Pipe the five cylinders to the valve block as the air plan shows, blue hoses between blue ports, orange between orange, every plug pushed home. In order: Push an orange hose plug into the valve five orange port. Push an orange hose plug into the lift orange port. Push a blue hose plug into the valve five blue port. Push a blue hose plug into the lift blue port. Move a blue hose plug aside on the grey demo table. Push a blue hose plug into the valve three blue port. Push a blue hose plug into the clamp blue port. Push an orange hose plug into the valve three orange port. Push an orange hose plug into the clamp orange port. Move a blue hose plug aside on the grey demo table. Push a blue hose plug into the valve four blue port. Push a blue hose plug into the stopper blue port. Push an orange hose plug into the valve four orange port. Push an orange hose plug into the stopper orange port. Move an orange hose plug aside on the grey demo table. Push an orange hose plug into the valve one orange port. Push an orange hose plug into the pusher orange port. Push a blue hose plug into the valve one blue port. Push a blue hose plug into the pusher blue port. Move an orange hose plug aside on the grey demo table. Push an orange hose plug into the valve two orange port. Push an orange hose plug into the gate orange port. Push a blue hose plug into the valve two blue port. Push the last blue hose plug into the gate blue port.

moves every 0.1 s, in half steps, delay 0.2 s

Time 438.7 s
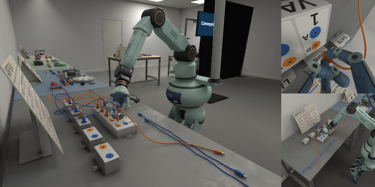C517 R482577413499558419499419442018t500529602i510498642m488499643e521471500

hold
hold
hold
R499510498497502499500
R501520497497504497500
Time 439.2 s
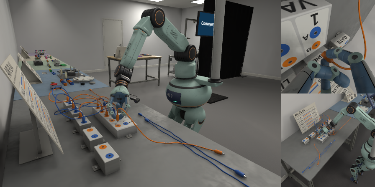C517 R482577413499558419499419442018t500529602i510498642m488499643e521471500

R501516497
hold
hold
hold
hold
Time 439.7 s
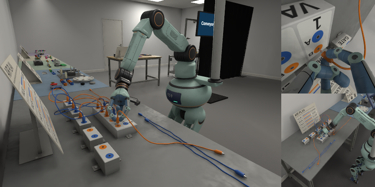C517 R482579413498557418497418443018t500529602i510498642m488499643e520473499

hold
R500502500
R500506500
R500512500
R501514502
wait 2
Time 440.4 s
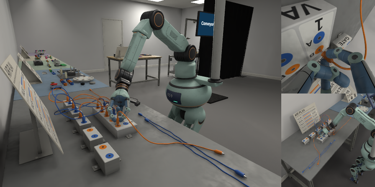C517 R482581413498557418497418443018t500529602i510498642m488499643e520474499

R500504500
hold
hold
R500508500
R501512502
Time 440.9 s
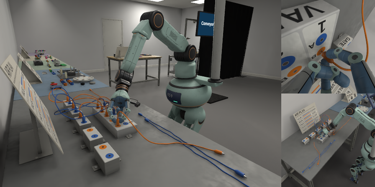C517 R482581413498557418497418443018t500529602i510498642m488499643e520474499

R501514502
R500514500
R500514500
hold
R500506500
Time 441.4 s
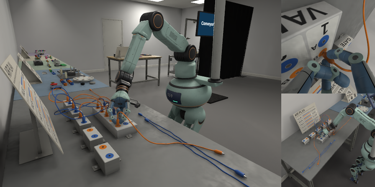C517 R482583413498557418497418444018t500529602i510500642m488501644e519475498

R501500497
R501500496
hold
hold
R500502500
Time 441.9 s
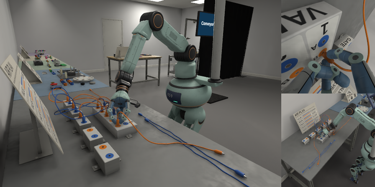C517 R482583413498557418497418443018t500529602i510500642m488501644e519475499

hold
hold
Ri500502499m501501498
Ri510506499m490506499
Rm490506498
Rt500500499i510506498m490506498
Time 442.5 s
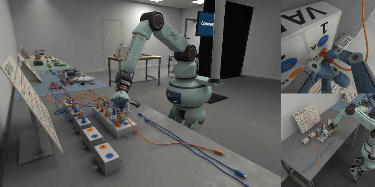C517 R482582413498557418497418443018t500529602i511500642m488501644e519475499

Ri504505503m499503502
Ri498503504m504501504
Rt500500501i493501503m508500503
Ri495500503m505500502
hold
